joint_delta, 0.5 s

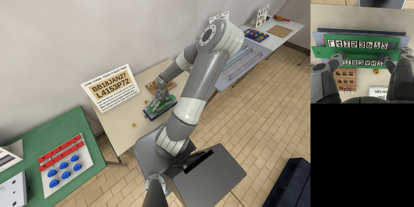R joints 65 37 43 132 -64 35 -84, 407 -174 88, 0 0 -100, -12 99 0, 94, tips 0 -61 176, 30 113 167, 0 56 178, -30 124 157. Torso joints 897. Base. Camera 0 122 872, 46 -26 -85, -50 -87 0

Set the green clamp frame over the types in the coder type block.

R483512479499482485523485t500517500i500503498m500476498r500501500
